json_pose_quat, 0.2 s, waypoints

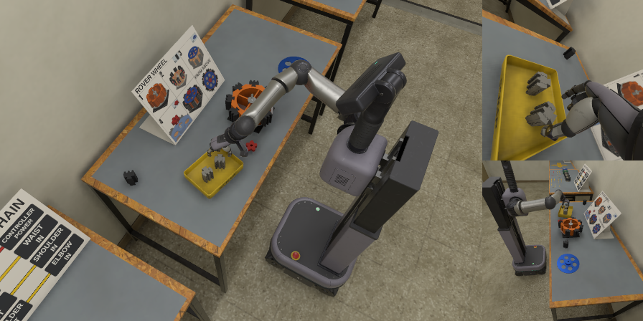R 499 133 895, 0 0 -100, 87 49 0, 43, tips 13 1 104, 12 77 105, 5 36 62, -8 34 55. Base. Camera 86 724 2104, 23 -44 -87, -88 -48 1
{"arm": {"position": [0.499, 0.133, 0.895], "rotation": [0.001, -0.505, -0.863, 0.000], "gripper": 0.043, "thumb": [0.013, 0.001, 0.104], "index": [0.012, 0.077, 0.105], "middle": [0.005, 0.036, 0.062], "ring": [-0.008, 0.034, 0.055]}, "base": [0.000, 0.000, 0.000]}

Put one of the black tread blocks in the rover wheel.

{"arm": {"position": [0.498, 0.133, 0.895], "thumb": [0.013, 0.002, 0.104], "index": [0.012, 0.078, 0.105], "middle": [0.005, 0.037, 0.062]}, "base": [0.001, 0.001, 0.007]}
